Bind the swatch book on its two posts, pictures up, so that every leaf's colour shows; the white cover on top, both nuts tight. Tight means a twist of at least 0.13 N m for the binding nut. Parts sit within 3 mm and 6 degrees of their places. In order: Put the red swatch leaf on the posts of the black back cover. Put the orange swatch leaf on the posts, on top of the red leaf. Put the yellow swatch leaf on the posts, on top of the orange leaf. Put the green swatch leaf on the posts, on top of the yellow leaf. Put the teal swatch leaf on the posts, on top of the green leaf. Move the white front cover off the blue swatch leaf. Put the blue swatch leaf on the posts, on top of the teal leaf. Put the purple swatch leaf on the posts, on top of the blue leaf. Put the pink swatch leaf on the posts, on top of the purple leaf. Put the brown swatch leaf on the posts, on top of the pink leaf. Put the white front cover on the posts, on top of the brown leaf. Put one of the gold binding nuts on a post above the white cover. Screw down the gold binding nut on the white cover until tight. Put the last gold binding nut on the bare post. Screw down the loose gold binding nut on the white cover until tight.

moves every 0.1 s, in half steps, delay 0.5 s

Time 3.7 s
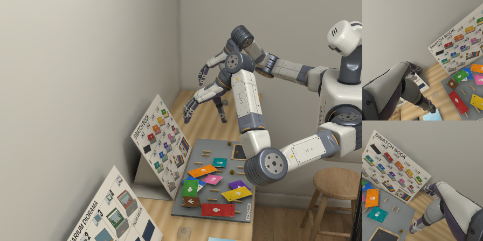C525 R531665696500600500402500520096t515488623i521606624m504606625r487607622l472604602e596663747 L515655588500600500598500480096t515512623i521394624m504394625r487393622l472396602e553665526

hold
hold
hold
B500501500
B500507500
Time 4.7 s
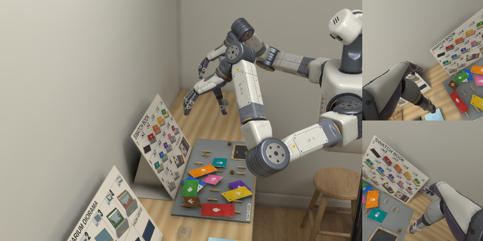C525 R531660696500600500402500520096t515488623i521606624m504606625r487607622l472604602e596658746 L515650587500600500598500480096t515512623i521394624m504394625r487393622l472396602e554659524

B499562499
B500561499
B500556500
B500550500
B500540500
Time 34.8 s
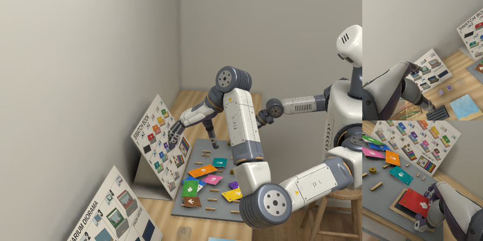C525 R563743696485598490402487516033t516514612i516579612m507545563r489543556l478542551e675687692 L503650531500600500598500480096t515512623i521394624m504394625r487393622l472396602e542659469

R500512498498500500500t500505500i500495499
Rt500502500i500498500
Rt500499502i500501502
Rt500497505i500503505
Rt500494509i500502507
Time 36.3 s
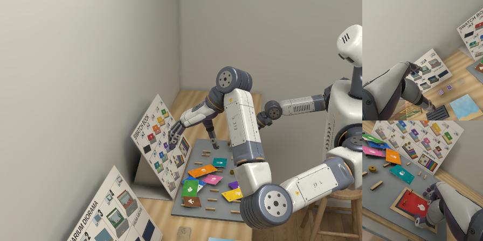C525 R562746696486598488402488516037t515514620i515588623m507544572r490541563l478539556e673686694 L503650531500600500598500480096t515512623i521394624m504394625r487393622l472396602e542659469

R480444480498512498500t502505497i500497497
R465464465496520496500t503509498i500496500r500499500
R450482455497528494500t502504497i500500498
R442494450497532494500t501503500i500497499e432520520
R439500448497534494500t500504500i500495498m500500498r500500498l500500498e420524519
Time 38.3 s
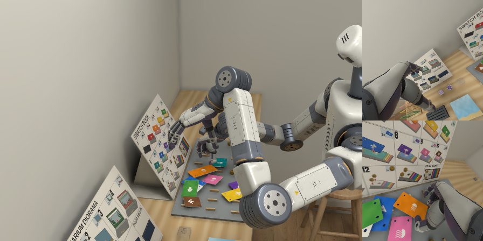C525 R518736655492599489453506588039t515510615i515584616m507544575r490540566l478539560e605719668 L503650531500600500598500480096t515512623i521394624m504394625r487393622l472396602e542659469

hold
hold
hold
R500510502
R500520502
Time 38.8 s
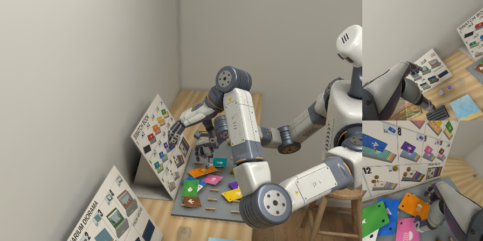C525 R516739654492599489455506589039t515510615i515584616m507544575r490540566l478539560e604720666 L503650531500600500598500480096t515512623i521394624m504394625r487393622l472396602e542659469

R500528502
R500530500
R500528498
R500524498
R500516498
R500512500
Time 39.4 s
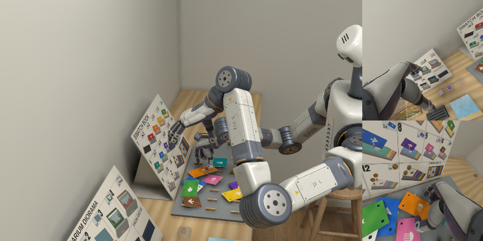C525 R516742654492599489455506589039t515510615i515584616m507544575r490540566l478539560e605720666 L503650531500600500598500480096t515512623i521394624m504394625r487393622l472396602e542659469

hold
R500502500
hold
Rt500504494i500496495
Rt500504500i500496500m500500499r500500499l500500499
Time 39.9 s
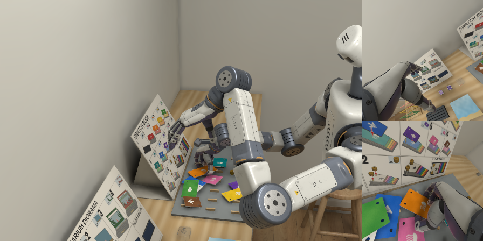C525 R516748654492599489455506589039t515510615i515584616m507544575r490540566l478539560e607722665 L503650531500600500598500480096t515512623i521394624m504394625r487393622l472396602e542659469

Rt500501498i500497495
Rt500501500i500499500
Rt500503498i500497498m500499499r500500499l501500499
Rt500507498i501494499m500500497r500500497l501500497
Rt500507499i501493499
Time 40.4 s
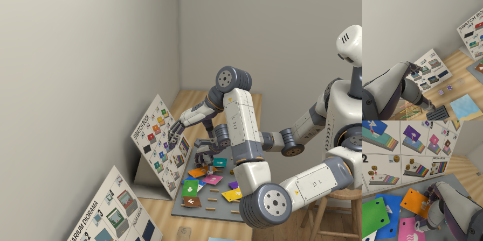C525 R516748654492599489455506589035t515513612i515581613m507544574r490540566l478539560e607722665 L503650531500600500598500480096t515512623i521394624m504394625r487393622l472396602e542659469

Rt500507499i501494499m500500497r500500497
R500496500t500504499i500497499m500500497r500500497l501501498
R500488500m500500497l501501498e495494508
R500478498m500500497r500500497l500501498
R500472500t500501499i500499499m500500497r500501497l500500498
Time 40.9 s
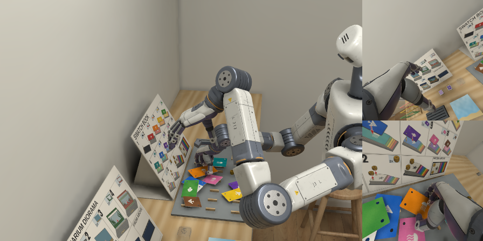C525 R516748654492599489455506589028t515517611i516576612m507544571r490540563l479539557e607722665 L503650531500600500598500480096t515512623i521394624m504394625r487393622l472396602e542659469

R500472500m500500497l500500498
R500472500t500500499m500500497r500501498l500501498
R500478500t500493498i499507499m500500506r500499505l500499504
R500484500t500493499m500500506
Rm500500506
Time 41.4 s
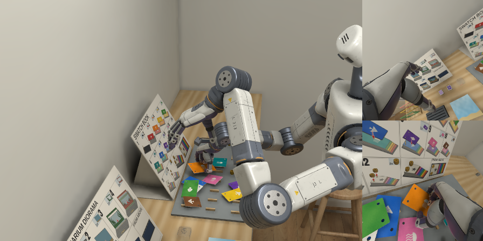C525 R516744654492599489455506589023t515521610i516573611m507544567r490540559l479540554e606721666 L503650531500600500598500480096t515512623i521394624m504394625r487393622l472396602e542659469

Rm499500505r500500502l500500502
Rr500500502l500500502
Rr500500502
hold
R500498500r500501501l501500501
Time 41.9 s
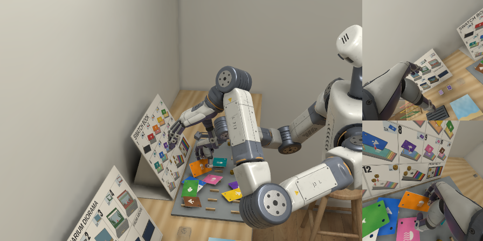C525 R516740654492599489455506589032t515515609i515579609m507544571r490540563l478539557e604720666 L503650531500600500598500480096t515512623i521394624m504394625r487393622l472396602e542659469

R504490502
R509480507500496502500
R524478522500488504500
R540484540499480508500
R563490560499470514500
R579496574499462516500e646466588
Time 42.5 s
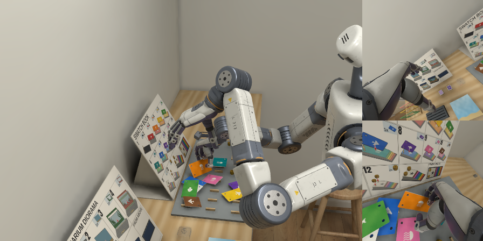C525 R516739654492599489455506589033t515514609i515580609m506544575r490540566l479539559e604720666 L503650531500600500598500480096t515512623i521394624m504394625r487393622l472396602e542659469

R591500581498458518500e670444592
R593500579498458518500
R586500570500460518500
R576498563500462518500e643412537
R569500561501466516500e626438508
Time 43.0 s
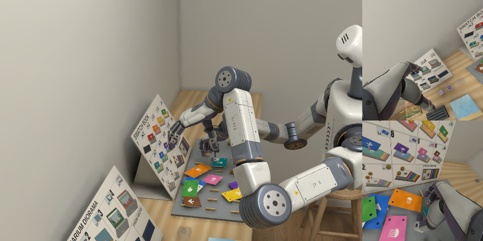C525 R525736663487598487441503581033t515514609i515580609m506544575r490540566l479539559e624717679 L503650531500600500598500480096t515512623i521394624m504394625r487393622l472396602e542659469

R568502563501468516500e611444494
R566502562502470516500e595438495
R563502558502472516500
R552504549503476514500
R541508538503482510500e539462496
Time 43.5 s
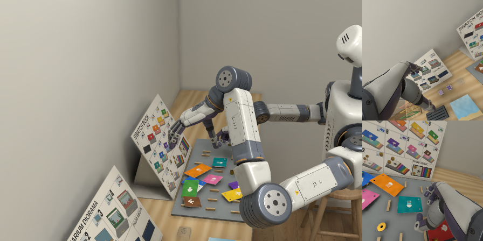C525 R546735680478596481418493556033t515514609i515580609m506544575r490540566l479539559e661698693 L503650531500600500598500480096t515512623i521394624m504394625r487393622l472396602e542659469

R526514526503488506500e523490490
R517520516502494504500e513510487
R509518507e505510492
R504514500500498500500e502506496
R500506500
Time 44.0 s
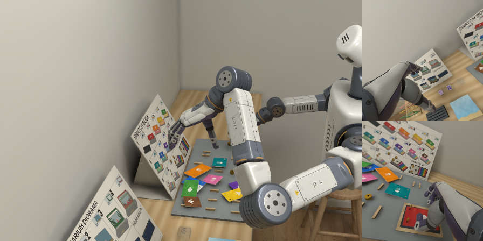C525 R560736694471593477409480535033t515514609i515580609m506544575r490540566l479539559e679683692 L503650531500600500598500480096t515512623i521394624m504394625r487393622l472396602e542659469

R500504500
hold
hold
hold
R498490498
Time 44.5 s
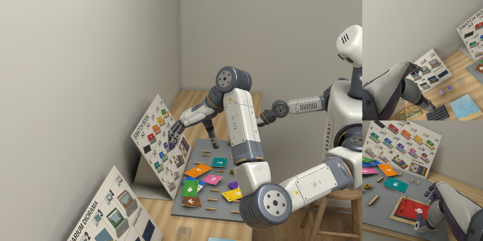C525 R563739697470592477408478531033t515514609i515580609m506544575r490540566l479539559e680685690 L503650531500600500598500480096t515512623i521394624m504394625r487393622l472396602e542659469

R493480493500502498500t500497504i500504507
R474478479498506496500t500496506
R453482465499510494500
R436490454499516490500
R427494445499520488500t500499501
R419496438499522488500
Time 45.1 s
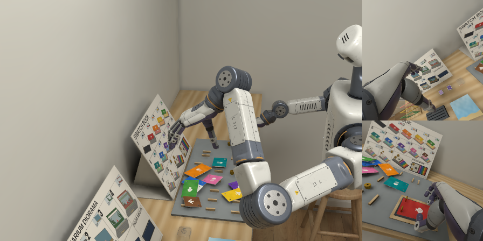C525 R563738696470592477408478531033t515514609i515580610m506544575r490540566l479539559e680685690 L503650531500600500598500480096t515512623i521394624m504394625r487393622l472396602e542659469

R416496434499522488500
R412496430499524486500
R408494427499524486500
R403496425501526486500
R405496425501524486500
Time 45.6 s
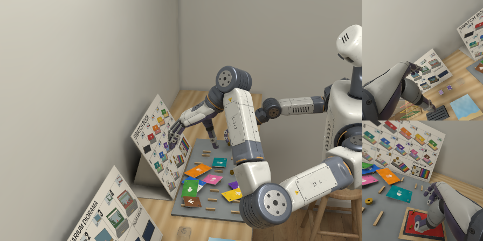C525 R550736686475594479410485542039t515510615i515584616m506544575r490540566l479539559e665694693 L503650531500600500598500480096t515512623i521394624m504394625r487393622l472396602e542659469

R412496432501522488500
R423496441503520490500
R442504454503516492500
R457512464503512494500
R472518477
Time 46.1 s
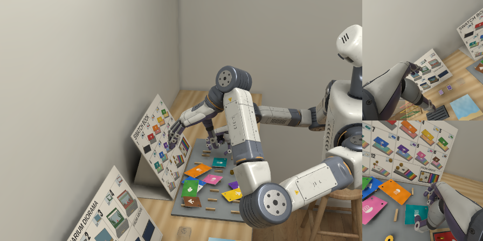C525 R528735669482597483420495560039t515509615i515584616m506544575r490540566l479539559e631713685 L503650531500600500598500480096t515512623i521394624m504394625r487393622l472396602e542659469

R485520487500504498500
R494518495
R498512498
hold
hold
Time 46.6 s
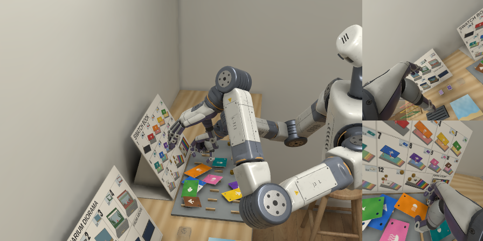C525 R513736657487598487429500570039t515509615i515584616m506544575r490540566l479539559e611718673 L503650531500600500598500480096t515512623i521394624m504394625r487393622l472396602e542659469

hold
R500512500
R498524500
R498534500
R498536500
